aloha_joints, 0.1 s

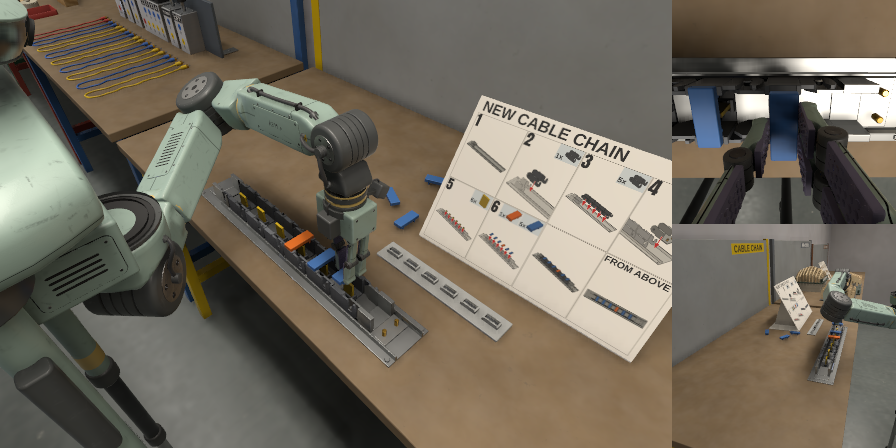R joints -45 102 66 132 -115 -98 88, 517 -130 90, 0 -1 -100, 0 -100 1, 21. Torso joints 611. Base. Camera 185 -506 643, 47 57 -67, 75 -66 -4
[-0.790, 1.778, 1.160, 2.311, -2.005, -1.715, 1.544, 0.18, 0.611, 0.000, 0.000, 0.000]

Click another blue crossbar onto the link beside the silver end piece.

[-0.790, 1.775, 1.166, 2.315, -1.999, -1.713, 1.541, 0.01, 0.611, 0.000, 0.000, 0.000]
